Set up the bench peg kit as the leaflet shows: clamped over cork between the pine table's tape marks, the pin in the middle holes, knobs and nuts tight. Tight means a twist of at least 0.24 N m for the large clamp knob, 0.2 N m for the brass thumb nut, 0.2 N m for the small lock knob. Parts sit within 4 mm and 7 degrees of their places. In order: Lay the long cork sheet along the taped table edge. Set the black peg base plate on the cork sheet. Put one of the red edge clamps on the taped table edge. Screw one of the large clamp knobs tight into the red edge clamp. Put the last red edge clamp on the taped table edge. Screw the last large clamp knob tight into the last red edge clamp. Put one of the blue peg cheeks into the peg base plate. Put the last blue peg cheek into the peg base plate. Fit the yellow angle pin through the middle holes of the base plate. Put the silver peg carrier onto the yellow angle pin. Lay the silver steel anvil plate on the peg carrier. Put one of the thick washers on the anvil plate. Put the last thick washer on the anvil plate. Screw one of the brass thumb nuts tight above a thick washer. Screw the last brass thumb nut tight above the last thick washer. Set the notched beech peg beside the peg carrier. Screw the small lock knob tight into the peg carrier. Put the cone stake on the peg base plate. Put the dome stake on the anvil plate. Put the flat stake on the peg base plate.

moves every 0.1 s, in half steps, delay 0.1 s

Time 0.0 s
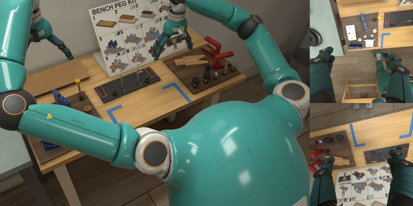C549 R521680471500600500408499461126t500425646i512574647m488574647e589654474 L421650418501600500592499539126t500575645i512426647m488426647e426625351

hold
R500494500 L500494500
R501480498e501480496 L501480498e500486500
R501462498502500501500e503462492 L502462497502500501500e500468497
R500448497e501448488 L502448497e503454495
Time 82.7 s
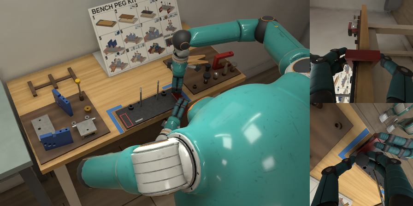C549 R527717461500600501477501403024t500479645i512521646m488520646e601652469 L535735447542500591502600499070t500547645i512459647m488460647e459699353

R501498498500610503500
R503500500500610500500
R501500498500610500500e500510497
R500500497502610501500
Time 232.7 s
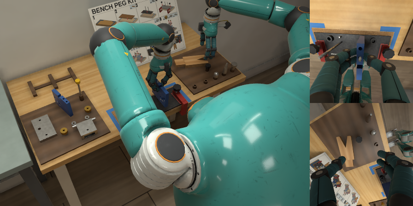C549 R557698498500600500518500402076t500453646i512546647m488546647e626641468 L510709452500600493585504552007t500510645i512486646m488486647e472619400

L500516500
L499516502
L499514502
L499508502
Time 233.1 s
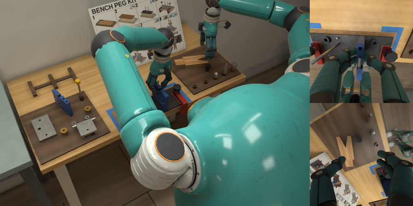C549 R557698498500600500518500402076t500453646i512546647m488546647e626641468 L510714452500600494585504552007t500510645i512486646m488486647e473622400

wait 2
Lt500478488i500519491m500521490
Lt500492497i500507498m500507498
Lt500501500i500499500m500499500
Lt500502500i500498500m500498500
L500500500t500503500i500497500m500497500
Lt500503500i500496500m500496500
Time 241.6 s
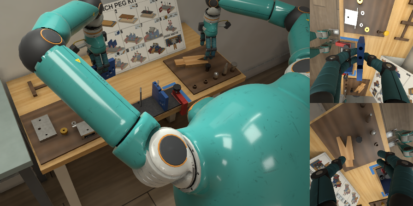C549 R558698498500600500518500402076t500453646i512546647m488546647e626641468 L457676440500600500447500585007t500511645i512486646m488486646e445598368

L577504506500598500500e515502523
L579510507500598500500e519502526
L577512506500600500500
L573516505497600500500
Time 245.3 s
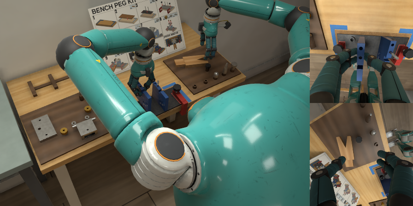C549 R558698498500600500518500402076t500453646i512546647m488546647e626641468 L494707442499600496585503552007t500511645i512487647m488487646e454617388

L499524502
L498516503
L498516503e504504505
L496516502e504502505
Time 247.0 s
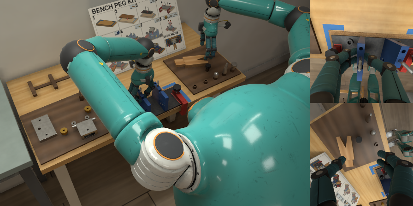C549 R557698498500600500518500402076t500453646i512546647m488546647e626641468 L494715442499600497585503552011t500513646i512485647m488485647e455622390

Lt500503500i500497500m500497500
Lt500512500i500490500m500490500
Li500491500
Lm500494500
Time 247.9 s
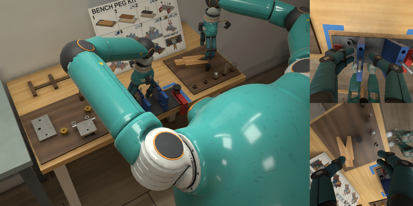C549 R557698498500600500518500402076t500453646i512546647m488546647e626641468 L493716442499600497585503552034t500526646i512475647m488475647e455622390

L499434502
L500426500
L501432498
L501448498
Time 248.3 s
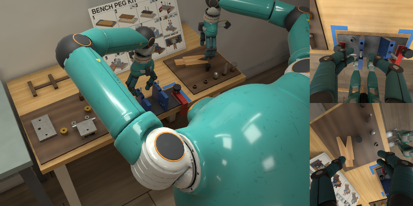C549 R557697498500600500518500402076t500453646i512546647m488546647e626641468 L493703442499600497585503552034t500526646i512474647m488475647e454615387

L500472500
hold
hold
L500500500
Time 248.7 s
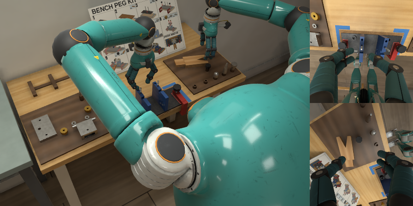C549 R557698498500600500518500402076t500453646i512546647m488546647e626641468 L493696442499600497585503552034t500526646i512474647m488475647e454611386

Lm500499500
Lt500507502i500493502m500492502
Lt500522505i500478504m500477504
Lt500536503i500466502m500464502
Lt500540498i500459498m500463499
Li500470496m500472497
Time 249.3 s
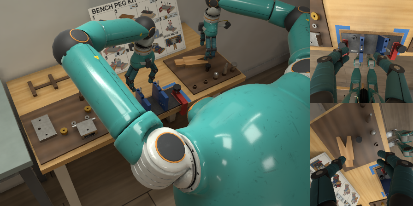C549 R557698498500600500518500402076t500453646i512546647m488546647e626641468 L493696442499600497585503552073t500545650i512456651m488455651e454611386

Lt500517495m500483496
hold
Lt500504499
Lt500501500
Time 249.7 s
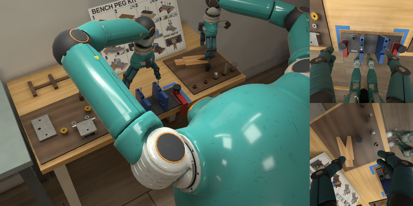C549 R557698498500600500518500402076t500453646i512546647m488546647e626641468 L493696442499600497585503552126t500574646i512427647m488427647e454611386

L496502499505504496500t500494500i500504499m500504500
L472510498530516482500t500487500i500512499m500513500
L442520496555528468500t500488500
L413526492566526466500t500490500i500511500m500511500e387544356
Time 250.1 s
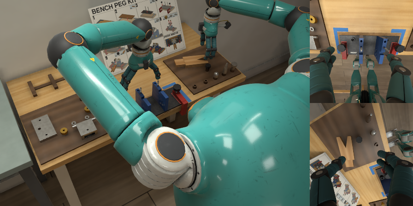C549 R558698498500600500518500402076t500453646i512546647m488546647e626641468 L491696443504600506588493548121t500569646i512432647m488431647e448612381

L393534492570516471500t500493500i500512500m500511500e405556347
L386538495570510481500t500494500i500513500m500512500
L380540496572506492500t500495500i500512500m500512500
L377538496571504507500t500494499i500512496m500512497
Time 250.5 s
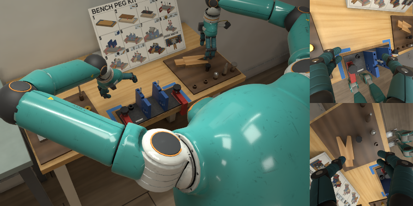C549 R557698498500600500518500402076t500453646i512546647m488546647e626641468 L470703442527581552588457522095t500558646i512447647m488446647e428624350

L380540496572504517500t500493499i500512491m500512492
L392538497566506525500t500492500i500513486m500513487
L399536497560506533500t500491499i500512488m500512487e501584461
L410530500562510541500t500490495i500511492m500511491e508578486
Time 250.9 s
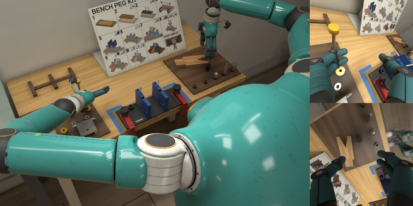C549 R557698498500600500518500402076t500453646i512546647m488546647e626641468 L445710442523548585592462497071t500551645i512463638m488463639e424640331

L424526503566514549500t500490491i500511497m500510496e514586505
L454520499551510539500t500490488i500510499m500509499
L484512498524504517500t500489489i500505500m500505500
L496500502t500491493i500505500m500505500
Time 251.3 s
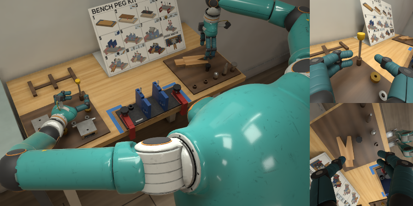C549 R557698498500600500518500402076t500453646i512546647m488546647e626641468 L429715442520515597598498480045t500537637i512476631m488475631e426656331

Lt500492496i500504500m500505500
Lt500494499
Lt500495500
Lt500493500
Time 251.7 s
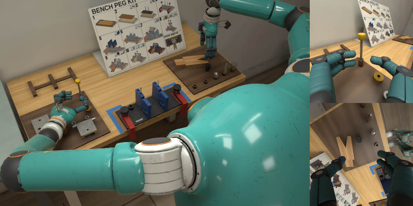C549 R558698498500600500518500402076t500453646i512546647m488546647e626641468 L428715442520512597598500480029t500527629i512481631m488481631e426657331

hold
Lt500495500
L503506507t500498499i500503499m500503499
L505518523500500497500t500500499i500501499m500501499
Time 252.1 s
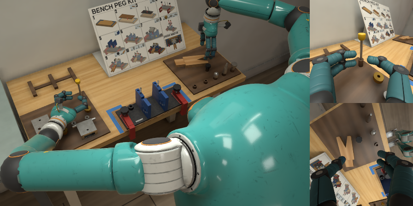C549 R557698498500600500518500402076t500453646i512546647m488546647e626641468 L428715442520512597598500480022t500521630i512482631m488482631e426657331

L506524533t500499500i500499500m500499500
L506520533500498497500i500499500m500499500
L506512529
L506504526
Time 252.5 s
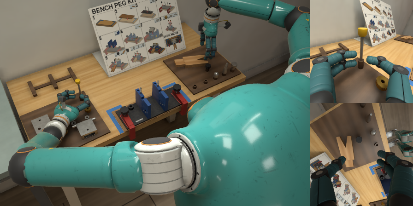C549 R557698498500600500518500402076t500453646i512546647m488546647e626641468 L429719447520512597598499480020t500519629i512483630m488483630e428662337

L504502522500500500500
L503502517
L504502512
hold
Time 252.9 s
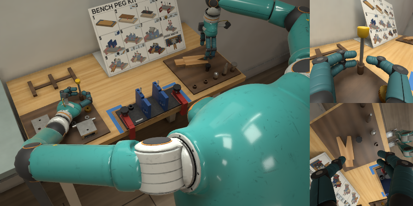C549 R557698498500600500518500402076t500453646i512546647m488546647e626641468 L431720453520512597598498480019t500519630i512482630m488482630e430664341

hold
Lt500496500i500503500m500503500
Lt500495500i500504500m500505500
Lt500495500i500504500
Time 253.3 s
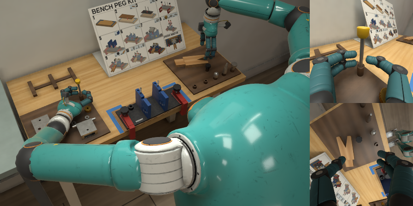C549 R557698498500600500518500402076t500453646i512546647m488546647e626641468 L431720454520512597598498480016t500517630i512483630m488483630e430664342

Lt500496500i500504500m500505500
Lt500497500i500504500m500505500
Lt500497500i500504500m500505500
Lt500497499i500504500m500505500
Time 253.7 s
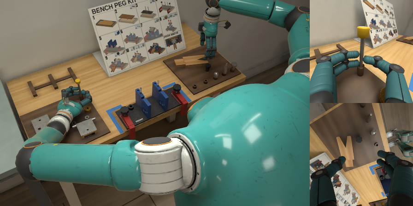C549 R557698498500600500518500402076t500453646i512546647m488546647e626641468 L431720454520512597598498480007t500512630i512488630m488489631e430664342

Lt500501500i500505501m500499500
Lt500499499i500501500m500502499
Lt500495496i500503497m500504497
Lt500491494i500505496m500508496
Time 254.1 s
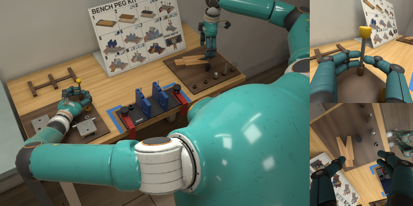C549 R557698498500600500518500402076t500453646i512546647m488546647e626641468 L431720454520512597598498480006t500513630i512491631m488490631e430664342

Lt500491494i500506496
Lt500491495m500508496
L500500500i500506497
hold
hold
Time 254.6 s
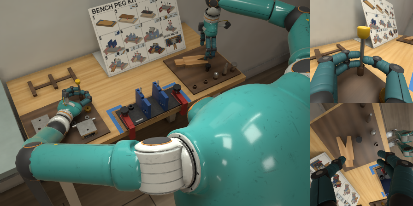C549 R557698498500600500518500402076t500453646i512546647m488546647e626641468 L431720454520512597598498480002t500510629i512491630m488491630e430664342

L500480500
L500458500
L500446500
L501452498
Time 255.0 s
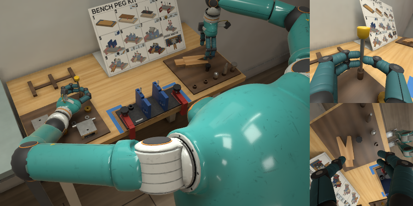C549 R557697498500600500518500402076t500453646i512546647m488546647e626641468 L431715454520512597598498480002t500510629i512491630m488491630e429661340

L501472498
L500490500
hold
L500500500
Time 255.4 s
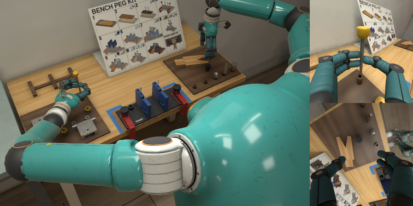C549 R557698498500600500518500402076t500453646i512546647m488546647e626641468 L431709454520512597598498480002t500510629i512491630m488491630e427657338

B499500500
B490500500
B476501500
Lt500492496i500507496 B466501500
B467501500
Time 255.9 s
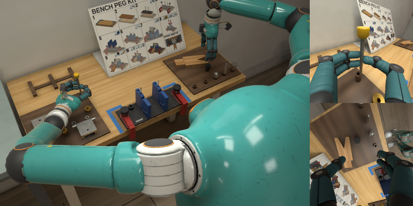C549 R558698496500600499518499402076t500453646i512546647m488546647e628641464 L432710452520512597598497480002t500510629i512491630m488491630e429657334

B478500500
hold
hold
hold
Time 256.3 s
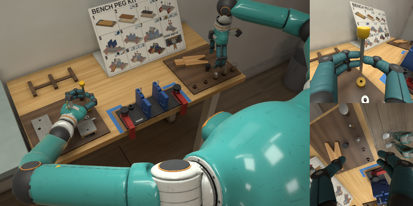C549 R566697484500600500518500402076t500453646i512546647m488546647e634641455 L439709440520511597598498480002t500511629i512491630m488491630e435657325

hold
hold
hold
hold
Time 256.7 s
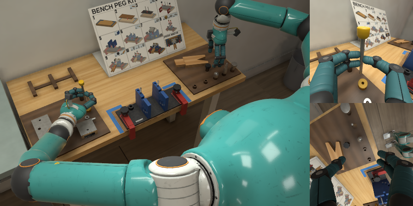C549 R565697485500600500518500402076t500453646i512546647m488546647e633641456 L438709442520512597598498480002t500511629i512491630m488491630e434657326

L523490502486504502500
L549478500472508505500
L569468500468510507500
L584470499469512510500
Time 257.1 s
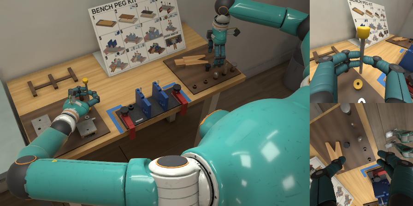C549 R565698486500600500518500402076t500453646i512546647m488546647e633641456 L442708442522518596598497478002t500511629i512491630m488491630e433651325

L590468500471514514500
L592466502471514516500
L592470502473514520500
L595474501474516526500
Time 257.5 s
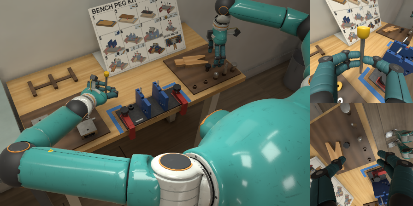C549 R565698486500600500518500402076t500453646i512546647m488546647e633641456 L462701442528544585595500468002t500511629i512491630m488491630e432640327

L596478502475516531500e513460558
L597482505478516538500e521464571
L595490504481516541500e528470581
L598492503484516543500
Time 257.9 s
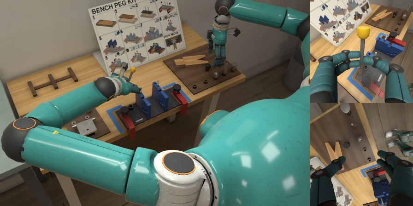C549 R565698486500600500518500402076t500453646i512546647m488546647e633641456 L483697442525565572589515456002t500511629i512491630m488491630e435632339

L598502501486514544500
L598502503490514545500
L599510502495512545500
L598516501499512546500e593490608
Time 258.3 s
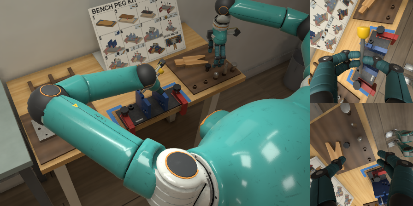C549 R565697486500600500518500402076t500453646i512546647m488546647e633641456 L505697443509578562574537443002t500511629i512491630m488491630e445628360

L592520502504510547500
L585522501506506546500
R500500500 L573530500512502545500
L559538500515498545500
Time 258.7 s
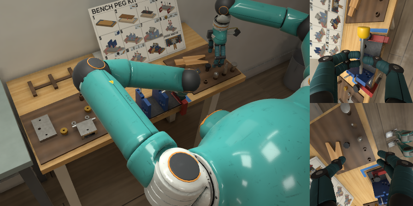C549 R565697486500600500518500402076t500453646i512546647m488546647e633641456 L522701443490577563555557439002t500511629i512491630m488491630e467628382

L539558501518492544500
L518570506520486541500e621554537
L498562516514490525500e584532520
L487542525e533514506
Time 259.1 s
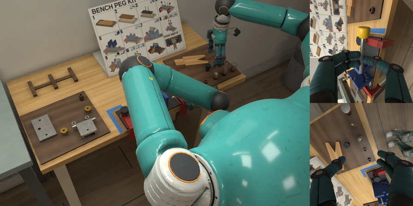C549 R565697486500600500518500402076t500453646i512546647m488546647e633641456 L533713443460559570531581450002t500511629i512491630m488491630e494637394

L487524518
L494508505498500499500
hold
hold
